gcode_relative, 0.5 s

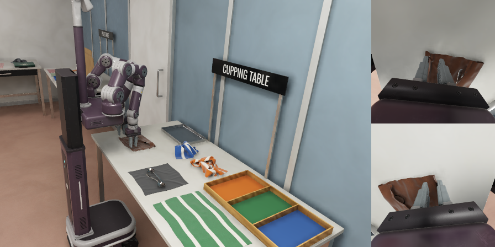R 219 -97 47, 0 0 -100, -100 0 0, 23. L 220 124 47, 0 0 -100, 100 2 0, 26. Base. Camera -451 -1715 885, 52 77 -36, 84 -54 6

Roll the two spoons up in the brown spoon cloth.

T1 G91 G1 X-11.0 Y-0.4 Z-12.4 A-0.1 B0.0 C-0.1 S23.2
T2 G91 G1 X-11.3 Y0.0 Z-12.5 A0.1 B-0.1 C-0.4 S23.7
